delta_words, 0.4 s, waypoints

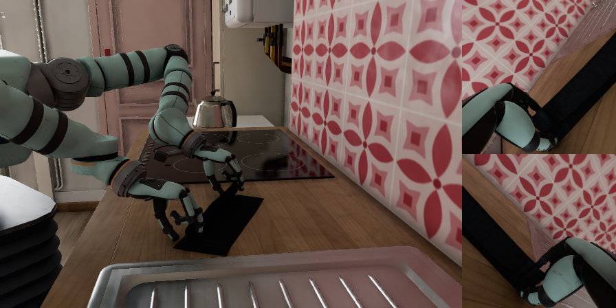R -77 298 588, 36 93 -11, 88 -38 -28, 22, tips 13 15 104, 12 63 106, 5 36 62. L -2 300 796, 36 93 -13, -86 38 33, 22, tips 13 -15 104, 13 -63 105, 5 -37 62. Camera 323, 0 27 96, 100 0 0

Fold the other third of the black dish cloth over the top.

R left 23 up 13 near 46 tipaway 5 ccw 24 tipleft 7 open 11t500492501i500507500m500500500 L left 24 up 7 near 78 tipaway 2 cw 9 tipleft 5 open 2t500500500i500500500m500500501
